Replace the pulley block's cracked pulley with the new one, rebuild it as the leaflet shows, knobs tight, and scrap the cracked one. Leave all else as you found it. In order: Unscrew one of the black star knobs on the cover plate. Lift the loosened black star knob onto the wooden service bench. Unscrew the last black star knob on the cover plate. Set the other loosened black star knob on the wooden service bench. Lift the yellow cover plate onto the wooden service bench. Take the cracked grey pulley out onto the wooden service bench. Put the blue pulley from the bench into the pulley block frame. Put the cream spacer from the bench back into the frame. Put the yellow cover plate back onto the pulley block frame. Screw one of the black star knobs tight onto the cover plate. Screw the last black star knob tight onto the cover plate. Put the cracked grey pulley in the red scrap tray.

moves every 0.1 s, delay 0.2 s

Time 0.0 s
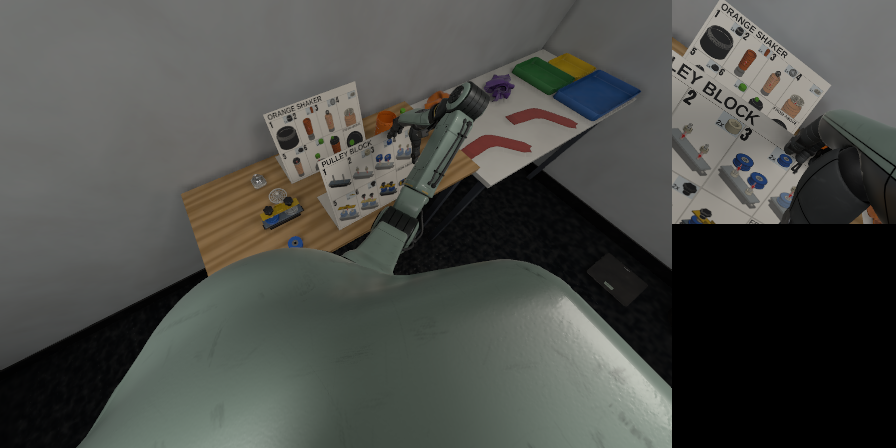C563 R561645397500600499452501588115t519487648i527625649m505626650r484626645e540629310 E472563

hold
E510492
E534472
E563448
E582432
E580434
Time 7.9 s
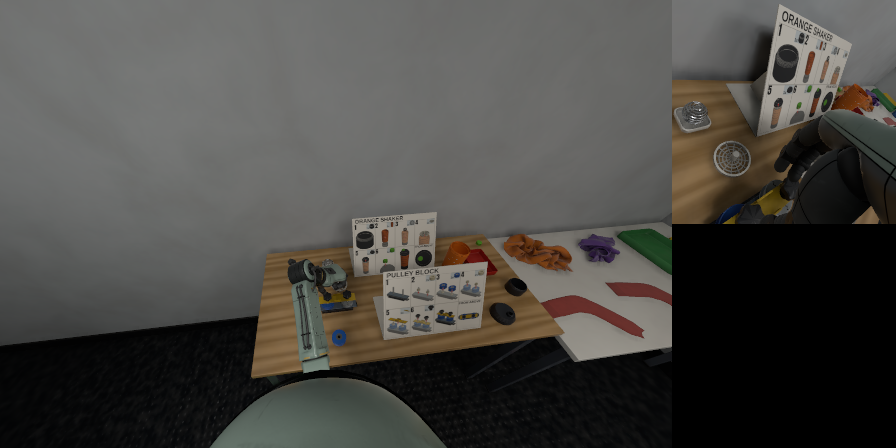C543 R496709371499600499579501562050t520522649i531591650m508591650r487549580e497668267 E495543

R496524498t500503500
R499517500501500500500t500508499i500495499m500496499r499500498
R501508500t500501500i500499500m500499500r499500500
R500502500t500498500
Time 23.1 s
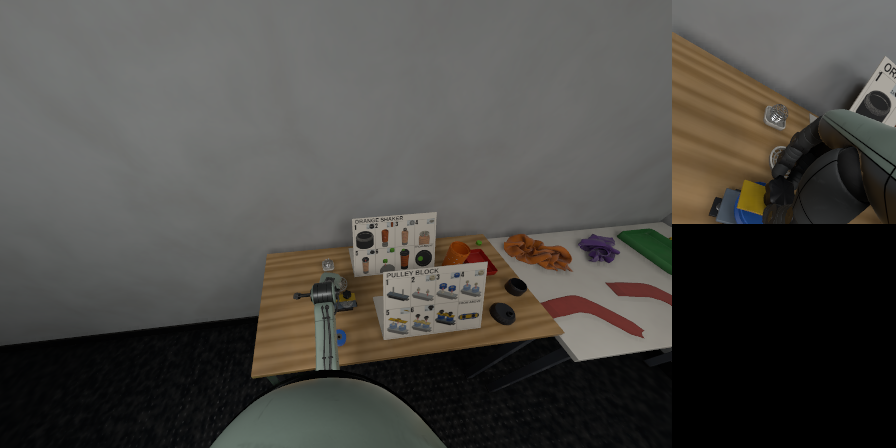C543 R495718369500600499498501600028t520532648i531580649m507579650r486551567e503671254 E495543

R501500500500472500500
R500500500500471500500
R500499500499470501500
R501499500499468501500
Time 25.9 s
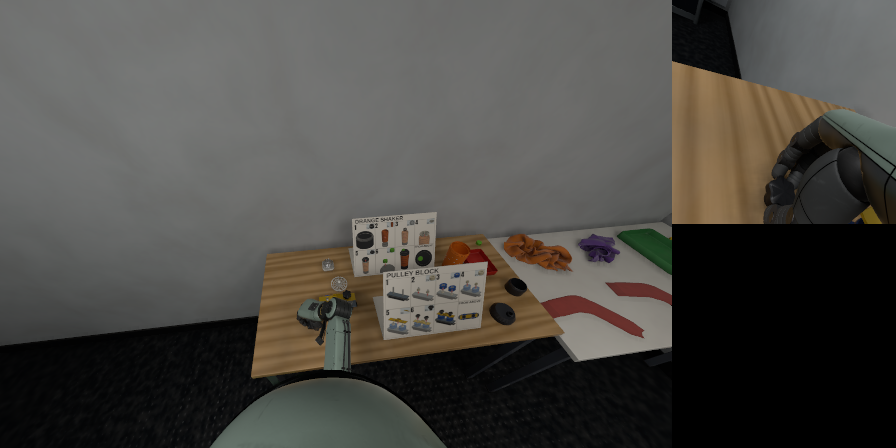C543 R478739347501600499416501554028t519532648i531579649m507580650r486551567e504671250 E495543

Rt501500500m500501500
Rt501500500i500501500
Rt500499500i500501500m500501500
Rt500497500i500503500m500503500
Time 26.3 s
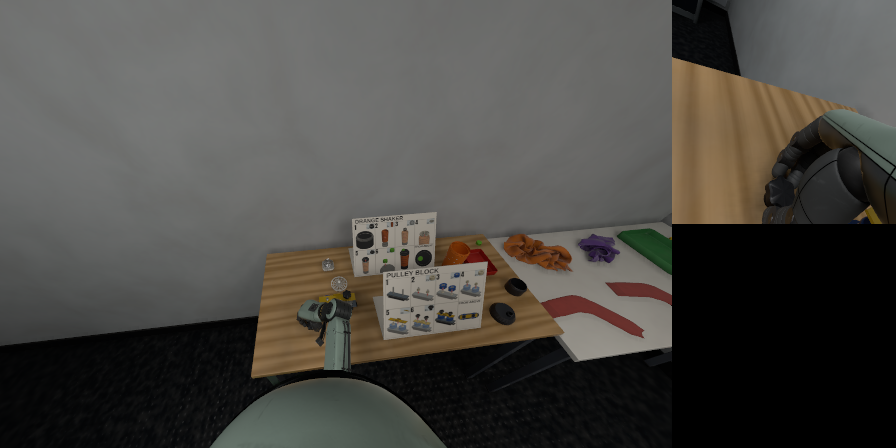C543 R478739347501600499416501554032t520530649i531581650m507581650r486551567e504671250 E495543

Rt500493500i499508500m500508500r500499504
Rt500492500i500509500m500509500r500499506
Ri500506500m501506500r500499506
Rr500499507
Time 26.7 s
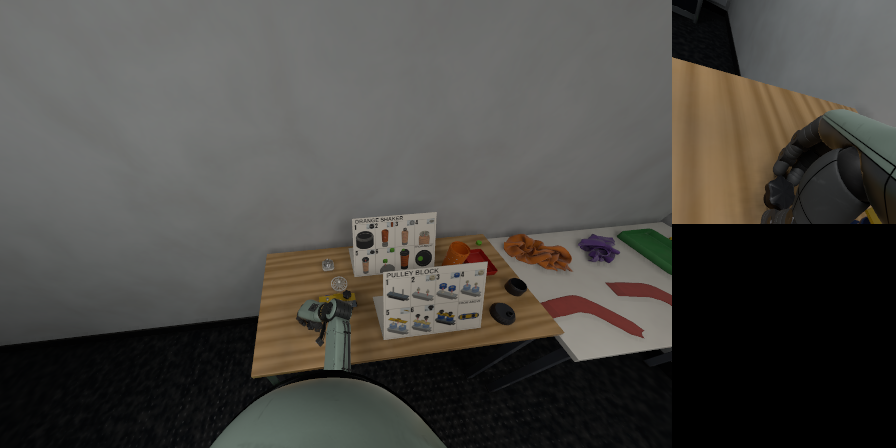C543 R478739347501600499416501554045t520524649i531589650m507589650r486550571e504671250 E495543

Rr500499506
Rr500499505
hold
hold
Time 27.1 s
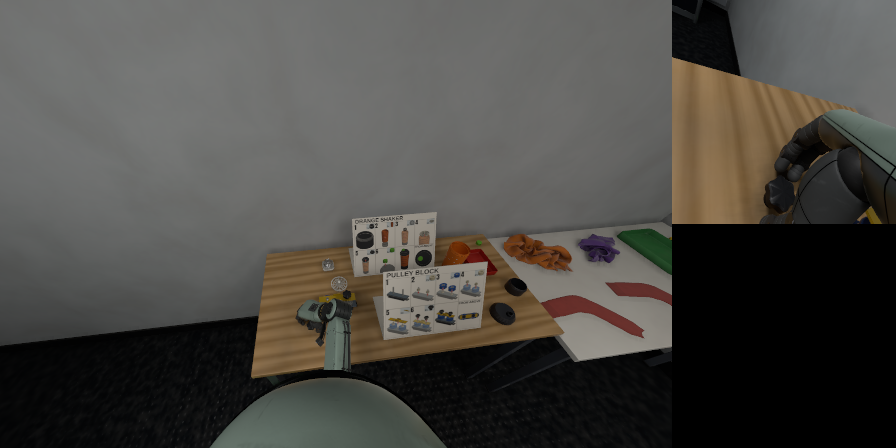C543 R478739347501600499416501554050t520521649i531591650m508591650r486549579e504671250 E495543

R500487501
R501472501
R502461502500502500500
R503456503500504500500
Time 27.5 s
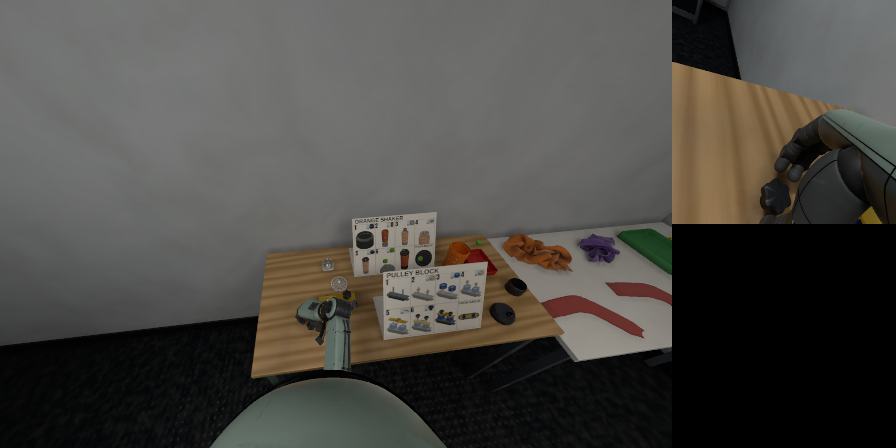C543 R478733347501600499416501554050t520521649i531591650m508591650r486549580e504671249 E495543

R507461505499510500500
R512472507499517500500
R515484509499522500500
R517491511500526500500
